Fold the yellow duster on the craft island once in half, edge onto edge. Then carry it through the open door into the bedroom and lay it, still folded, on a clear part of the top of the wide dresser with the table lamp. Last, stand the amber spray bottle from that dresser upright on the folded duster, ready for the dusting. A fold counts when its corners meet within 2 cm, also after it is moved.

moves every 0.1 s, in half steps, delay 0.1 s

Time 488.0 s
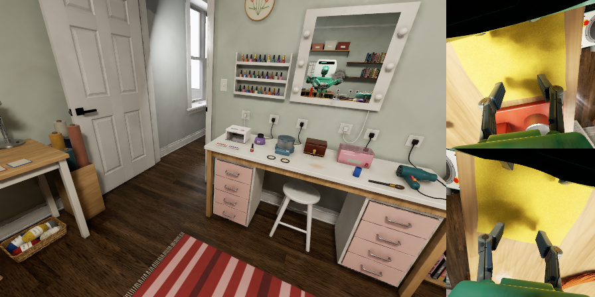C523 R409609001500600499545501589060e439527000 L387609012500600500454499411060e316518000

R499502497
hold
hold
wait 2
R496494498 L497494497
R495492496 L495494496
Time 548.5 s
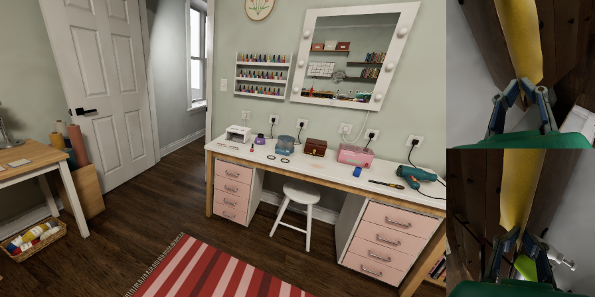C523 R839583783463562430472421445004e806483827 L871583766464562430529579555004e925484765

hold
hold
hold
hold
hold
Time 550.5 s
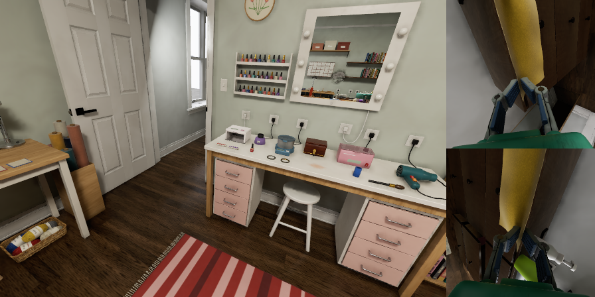C523 R838583783463562430472421445004e807483826 L871583766464562430529579555004e925484764

R503488479 L503488479
R505480459501500498500 L505480459502500501500
R509472440 L509472440502498501500
R509464421503498499500 L511464422503498499500
R510460408503496499500 L512460409
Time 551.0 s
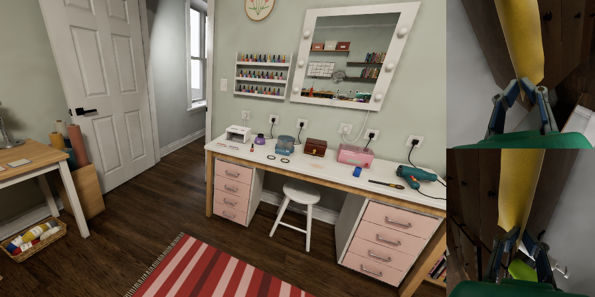C523 R839578770464563431472422444004e808480828 L872578754465563431528578556004e936479762

R507460400e502498501 L508460403503498499500
R499464399502498496500e502508495 L500466402503498499500
R486474398503498497500e500516491 L485474399503498497500
R475482399503498497500e500524485 L474482401503500497500
R462492402504500495500e497534481 L465490401505500498500
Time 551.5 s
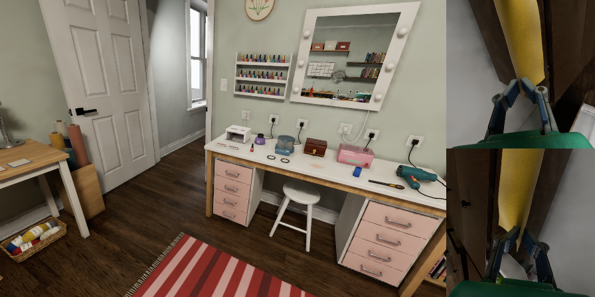C523 R837571740466566433471425441004e809482826 L869571724467566433529575559004e947475760

R454496405504500495500e496542479 L457496404505500498500
R452502406506500496500e500550476 L454500407505500498500e470532489
R449504407505498498500e504558471 L451502408505500498500e461538489
R451502408503498497500e507566470 L453500409505502498500e457544489
R453504414503500497500e512574468 L455504414503502497500e454550491
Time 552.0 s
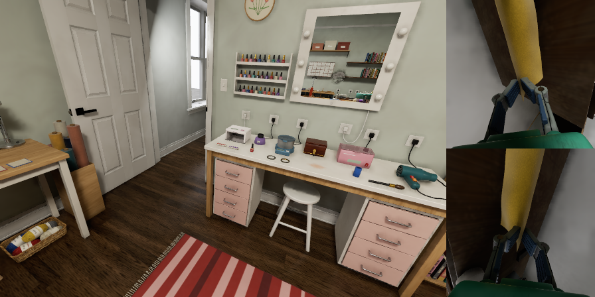C523 R826572718468570436469429437004e810494820 L858572701468570436531571563004e940482758

R465516436e515572472 L467516437e460554487
R480532465 L480530467
R499542502495500502500 L498542504497500501500
R511544529491500505500 L510544531492500503500
R519540546489500506500 L521542546489500504500
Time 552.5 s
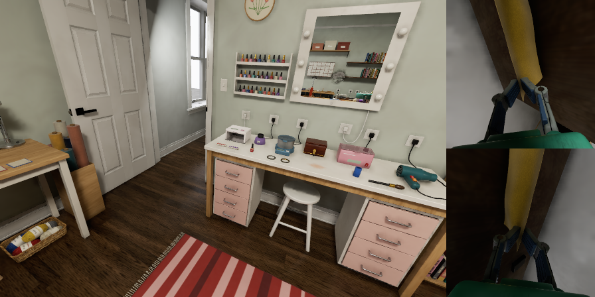C523 R822580710468569435469427438004e812503816 L854580694468569435531572562004e935491756

R521538551489500506500e498504499 L524538550489498506500
R521536551489500506500e496508500 L524536550489498506500
R521534551489500506500e496512498 L522532549487500505500
R519530550491500505500 L520526548487500505500
R518522547491502505500 L519522546489500504500
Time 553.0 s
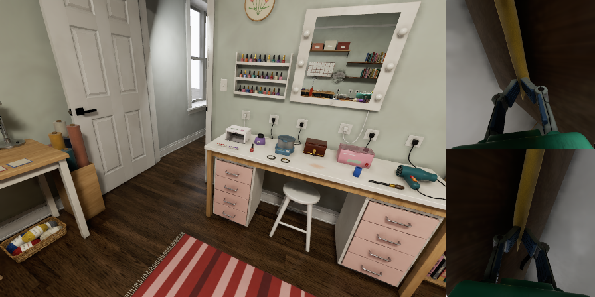C523 R828590723465559428474420446004e812502817 L861590707465559428526581553004e938496753

R516516538492502503500 L516518538492500503500
R512510527492500503500 L512510527495500502500
R504504515 L506504516
R501500507
hold
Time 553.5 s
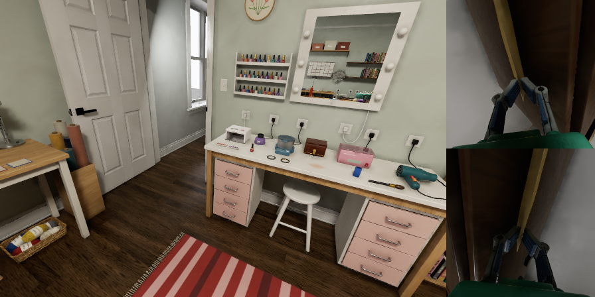C523 R831593728463556426475417450004e812503816 L863593712464557426525582551004e939498752

hold
hold
L499496502497500501500
R498496504
R496496505
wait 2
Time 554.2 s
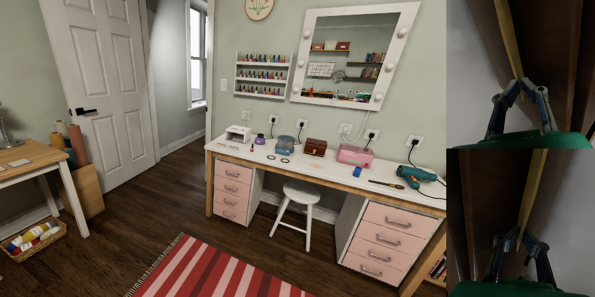C523 R830593728463556426475417450004e812503817 L863593712463556425525583550004e939498752

hold
R499498502500500500520 L501496503500500500520
hold
hold
hold
R500496504 L498496504
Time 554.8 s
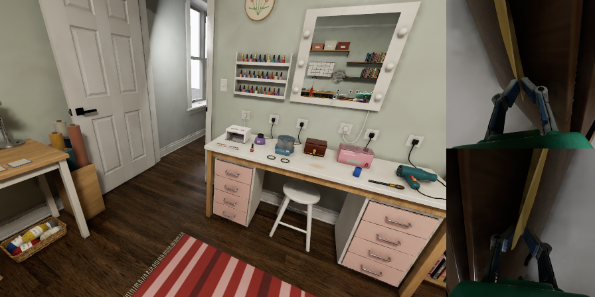C523 R830593728463556426475417450024e812503816 L863593712463556426525583550007e939498752

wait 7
L498496504
hold
L498496504
L498496504
hold
L500496504
R501496512 L502496510
